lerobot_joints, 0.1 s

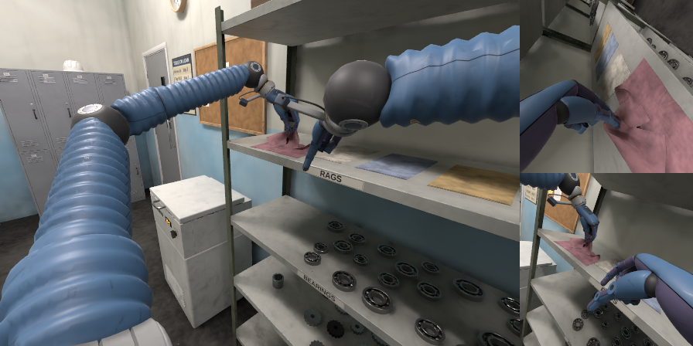R joints 125 3 -89 108 -120 60 -71, 474 399 1413, 17 51 -85, 86 34 37, 25, tips 16 13 144, 15 69 142, 6 35 80, -9 32 70. L joints -21 110 36 80 140 -71 -78, 679 661 1425, 42 3 -91, -30 95 -10, 0, tips 16 -33 144, 16 -50 140, 7 -37 70, -9 -36 57. Torso joints 462. Camera 56 80 1553, 60 73 -33, 77 -64 0
{"right_j1.pos": 124.6, "right_j2.pos": 2.5, "right_j3.pos": -88.7, "right_j4.pos": 108.2, "right_j5.pos": -120.0, "right_j6.pos": 60.2, "right_j7.pos": -71.2, "right_grip.pos": 21, "right_thumb_x.pos": 15.7, "right_thumb_y.pos": 12.5, "right_thumb_z.pos": 144.3, "right_index_x.pos": 15.1, "right_index_y.pos": 68.8, "right_index_z.pos": 142.4, "right_middle_x.pos": 6.1, "right_middle_y.pos": 35.5, "right_middle_z.pos": 80.1, "right_ring_x.pos": -8.7, "right_ring_y.pos": 31.6, "right_ring_z.pos": 70.4, "left_j1.pos": -21.0, "left_j2.pos": 110.2, "left_j3.pos": 36.2, "left_j4.pos": 80.2, "left_j5.pos": 140.2, "left_j6.pos": -70.9, "left_j7.pos": -78.4, "left_grip.pos": 0, "left_thumb_x.pos": 16.3, "left_thumb_y.pos": -33.4, "left_thumb_z.pos": 144.3, "left_index_x.pos": 16.3, "left_index_y.pos": -49.5, "left_index_z.pos": 140.0, "left_middle_x.pos": 6.6, "left_middle_y.pos": -37.4, "left_middle_z.pos": 70.3, "left_ring_x.pos": -8.9, "left_ring_y.pos": -36.3, "left_ring_z.pos": 57.2, "t1.pos": 462.0}

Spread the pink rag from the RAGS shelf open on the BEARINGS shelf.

{"right_j1.pos": 124.6, "right_j2.pos": 2.5, "right_j3.pos": -88.7, "right_j4.pos": 108.2, "right_j5.pos": -120.0, "right_j6.pos": 60.2, "right_j7.pos": -71.2, "right_grip.pos": 20, "right_thumb_x.pos": 14.7, "right_thumb_y.pos": 12.2, "right_thumb_z.pos": 144.3, "right_index_x.pos": 15.1, "right_index_y.pos": 70.3, "right_index_z.pos": 142.4, "right_middle_x.pos": 6.4, "right_middle_y.pos": 34.8, "right_middle_z.pos": 80.2, "right_ring_x.pos": -8.7, "right_ring_y.pos": 31.6, "right_ring_z.pos": 70.1, "left_j1.pos": -21.2, "left_j2.pos": 110.2, "left_j3.pos": 36.2, "left_j4.pos": 80.2, "left_j5.pos": 140.3, "left_j6.pos": -70.8, "left_j7.pos": -78.5, "left_grip.pos": 0, "left_thumb_x.pos": 17.3, "left_thumb_y.pos": -62.9, "left_thumb_z.pos": 139.1, "left_index_x.pos": 19.1, "left_index_y.pos": -26.3, "left_index_z.pos": 127.9, "left_middle_x.pos": 7.1, "left_middle_y.pos": -37.4, "left_middle_z.pos": 67.5, "left_ring_x.pos": -8.9, "left_ring_y.pos": -36.4, "left_ring_z.pos": 57.1, "t1.pos": 462.0}
